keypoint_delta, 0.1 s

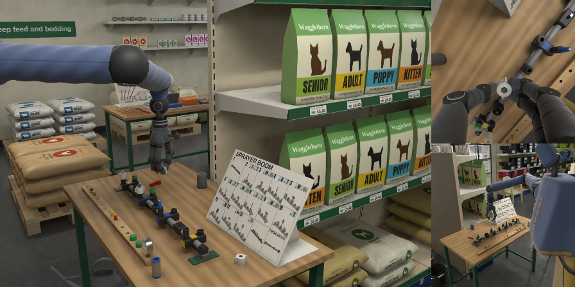R -226 552 1559, 1 100 0, -45 0 -89, 19, tips 0 -22 176, 15 19 177, -15 19 178. Base. Camera 1584, 0 28 96, 100 1 0

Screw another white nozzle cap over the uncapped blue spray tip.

R505500454491499486505499513t500511496i500493498m500492497 B500500500
